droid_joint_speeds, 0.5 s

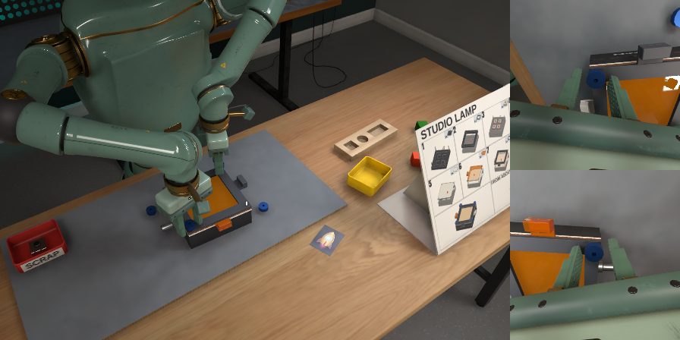R joints 116 34 -115 93 -104 87 -158, 541 -187 87, 0 0 -100, 12 -99 0, 37. L joints 132 -2 -126 101 137 -61 159, 423 -24 87, 0 -1 -100, 88 -48 0, 37. Torso joints 256. Base. Camera 1107 -466 828, -56 46 -69, 64 77 -1

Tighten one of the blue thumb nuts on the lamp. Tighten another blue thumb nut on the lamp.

[-0.08, 0.03, 0.12, 0.00, -0.11, 0.09, 1.71, 1.00, -0.31, 0.19, 0.33, -0.01, -0.24, -0.43, -1.42, 1.00, 0.000, 0.000, 0.000, 0.000]
